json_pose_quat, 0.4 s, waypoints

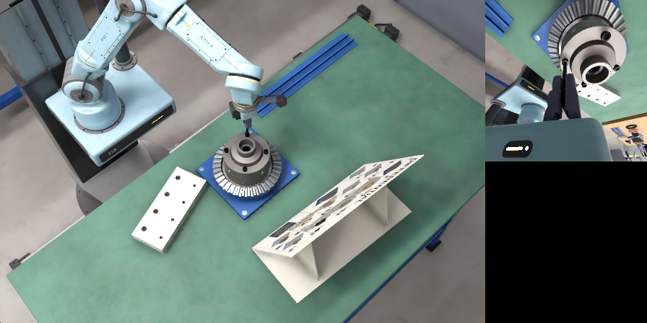R 524 238 188, 1 0 -100, 92 -40 1, 5. Base. Camera 1176 -290 1453, -39 30 -87, 66 75 -4
{"arm": {"position": [0.524, 0.238, 0.188], "rotation": [0.002, 0.837, 0.546, 0.004], "gripper": 0.005}, "base": [0.000, 0.000, 0.000]}

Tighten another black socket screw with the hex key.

{"arm": {"position": [0.524, 0.237, 0.185], "rotation": [0.000, 0.955, 0.298, 0.003], "gripper": 0.000}}
